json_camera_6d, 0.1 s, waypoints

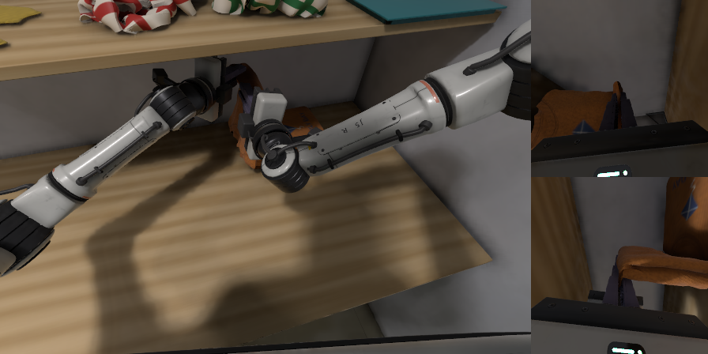R -46 -195 515, -30 -71 64, -20 70 68, 6. L -67 -273 590, 37 -59 72, 20 -71 -68, 7. Base. Head -3 52. Camera 1294, 0 -62 -78
{"right": {"position": [-0.046, -0.195, 0.515], "rotation": [0.932, -0.075, 0.354, -0.202, 0.703, 0.682], "gripper": 0.006}, "left": {"position": [-0.067, -0.273, 0.590], "rotation": [-0.906, -0.398, 0.146, 0.201, -0.705, -0.680], "gripper": 0.007}, "base": [0.000, 0.000, 0.000], "head": [-0.052, 0.901]}

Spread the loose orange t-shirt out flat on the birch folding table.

{"right": {"position": [-0.041, -0.198, 0.516], "rotation": [0.931, -0.069, 0.359, -0.209, 0.706, 0.677], "gripper": 0.006}, "left": {"position": [-0.062, -0.276, 0.593], "rotation": [-0.910, -0.380, 0.165, 0.168, -0.702, -0.692], "gripper": 0.006}, "base": [0.000, 0.000, 0.000], "head": [-0.045, 0.903]}
